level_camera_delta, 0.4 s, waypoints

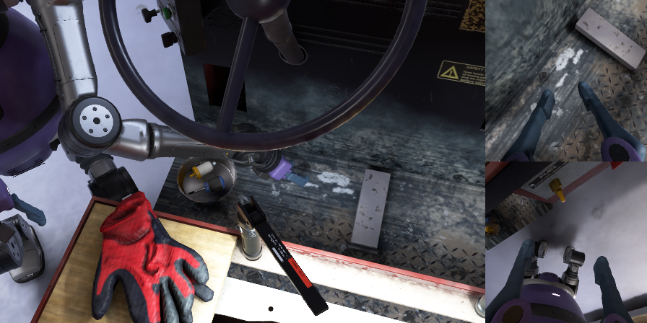R -458 858 429, 0 100 0, -88 0 -48, 100. L 62 1115 694, 51 84 19, 52 -13 -85, 42. Camera 1217, -5 84 55, 100 5 0

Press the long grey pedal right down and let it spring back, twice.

R500500500 L626461480508533457500
